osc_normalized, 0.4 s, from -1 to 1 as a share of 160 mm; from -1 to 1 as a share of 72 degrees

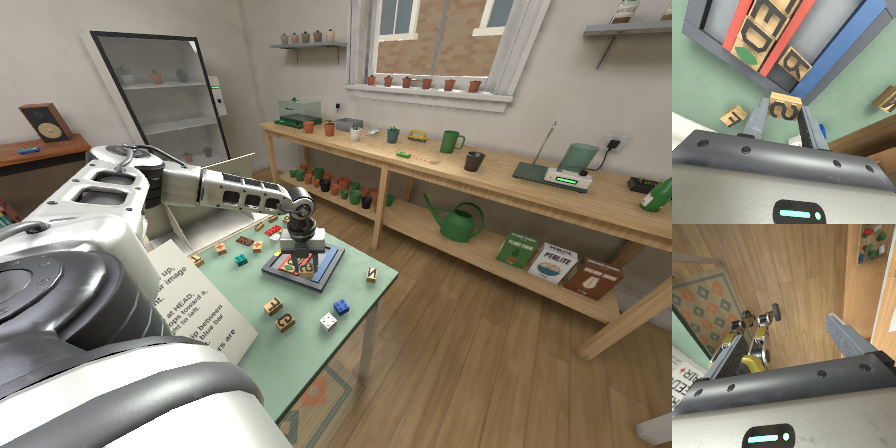R 312 -345 1241, 0 0 -100, 0 -100 0, 110. L 390 403 902, 0 0 -100, 66 -75 0, 41. Base. Head 40 36. Camera 107 56 1374, 62 52 -59, 64 -77 0

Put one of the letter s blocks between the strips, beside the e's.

[0.000, 0.000, 0.000, 0.000, 0.000, 0.000, -1.00, 0.389, 0.422, -0.003, -0.003, 0.000, -0.196, 0.44, 0.000, 0.000, 0.000, 0.000, 0.000]
